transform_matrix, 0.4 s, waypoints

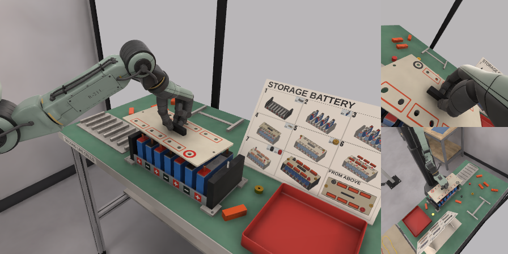R 526 -117 1023, 2 -1 -100, 100 4 2, 10, tips 20 42 148, 30 71 150, 9 71 150, -14 52 68. Base. Camera 70 -658 1414, 61 62 -49, 72 -69 2
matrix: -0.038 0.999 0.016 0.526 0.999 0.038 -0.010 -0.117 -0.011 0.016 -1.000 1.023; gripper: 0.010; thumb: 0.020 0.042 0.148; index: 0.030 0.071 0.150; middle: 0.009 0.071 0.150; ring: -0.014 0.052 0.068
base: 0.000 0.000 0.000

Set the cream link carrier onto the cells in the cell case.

matrix: -0.106 0.994 0.017 0.530 0.994 0.106 -0.018 -0.158 -0.020 0.015 -1.000 1.014; gripper: 0.000; thumb: 0.022 0.067 0.138; index: 0.028 0.058 0.145; middle: 0.007 0.059 0.144; ring: -0.014 0.051 0.068
